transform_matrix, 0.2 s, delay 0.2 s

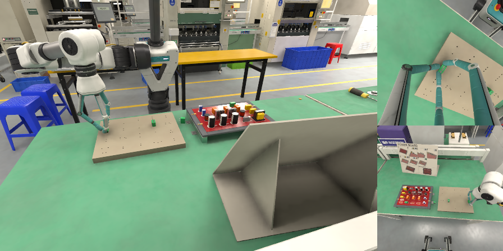R 564 -297 17, 0 1 -100, 3 100 1, 14, tips 0 -6 196, 16 5 198, -16 5 198. Base. Camera 1229 -176 398, -81 26 -53, 30 95 0
matrix: -0.999 0.032 0.000 0.564 0.032 0.999 0.008 -0.297 0.000 0.008 -1.000 0.017; gripper: 0.014; thumb: 0.000 -0.006 0.196; index: 0.016 0.005 0.198; middle: -0.016 0.005 0.198
base: 0.000 0.000 0.000

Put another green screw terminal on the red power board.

matrix: -0.996 0.085 -0.001 0.563 0.085 0.996 0.008 -0.281 0.001 0.008 -1.000 0.071; gripper: 0.023; thumb: 0.000 -0.019 0.199; index: 0.014 0.009 0.199; middle: -0.015 0.011 0.200
